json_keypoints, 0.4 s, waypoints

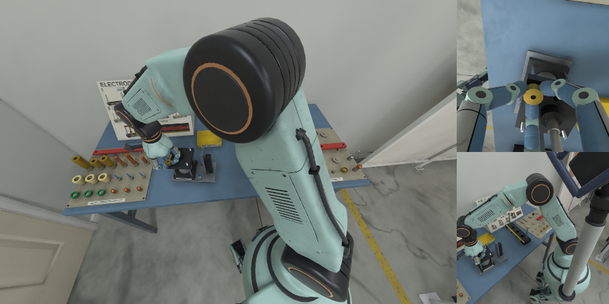R 427 269 1008, 0 0 -100, 74 -67 0, 19, tips 0 -16 146, 15 10 146, -16 8 146. Base. Head -24 54. Camera 39 180 1520, 53 -24 -81, -41 -91 0
{"arm": {"points": [427.5, 268.7, 1128.3, 412.9, 281.9, 1008.3, 441.4, 255.8, 1008.2], "thumb": [0.0, -16.3, 145.8], "index": [14.5, 9.6, 145.8], "middle": [-16.4, 8.0, 146.1]}, "base": [0.0, 0.0, 0.000], "head": [-0.419, 0.948]}

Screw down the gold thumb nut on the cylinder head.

{"arm": {"points": [428.0, 269.6, 1129.3, 413.6, 279.8, 1009.3, 441.5, 259.6, 1009.2], "thumb": [0.0, -17.4, 145.9], "index": [15.5, 9.4, 145.8], "middle": [-17.5, 8.0, 146.2]}}
